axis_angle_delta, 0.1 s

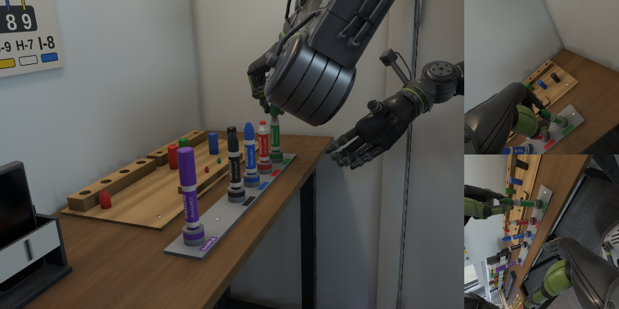R 233 113 840, -6 100 8, 61 10 -79, 96, tips 15 -12 123, 21 106 124, 4 106 125, -13 107 122, -28 104 102. L 412 115 862, 1 -3 -100, -97 -23 0, 6, tips 15 -31 124, 15 -61 125, 7 -44 67, -10 -41 60, -22 -41 55. Camera -161 775 1045, 70 -65 -30, -70 -71 -6

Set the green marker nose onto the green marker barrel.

right position: 0.0 0.0 0.0; rotation: -0.65 -0.76 0.05 0.1; thumb: 0.0 0.0 0.0
left position: 0.0 0.0 -0.3; gripper: 0.0; thumb: 0.0 -0.3 -0.1; index: 0.0 0.4 -0.1; middle: 0.0 0.0 0.0; little: 0.0 0.0 0.0
